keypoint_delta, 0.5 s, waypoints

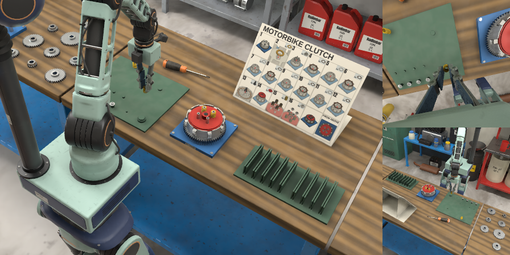R -113 1104 1262, 0 100 0, 83 0 -55, 16. Base. Camera 2113, 3 72 69, 100 -5 0

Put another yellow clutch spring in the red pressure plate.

R665470404506501496498500501
